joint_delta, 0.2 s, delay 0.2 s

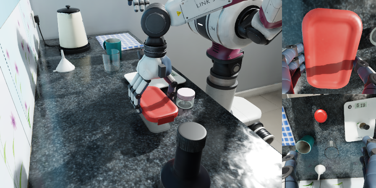R joints 168 15 49 91 -29 -84 -42, 497 -85 1181, 0 0 -100, 0 100 0, 126, tips 0 -75 145, 23 74 147, 0 74 147, -23 74 147. L joints 152 39 28 93 -52 -67 27, 593 336 978, 0 0 -100, -100 -1 0, 92, tips 0 56 145, 23 -53 147, 0 -53 147, -23 -53 147. Torso joints 145. Camera 816 830 1330, -30 -80 -52, -94 35 -1

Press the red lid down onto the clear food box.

L494499495510496516508485t500480500i500511500m500512500r500511500
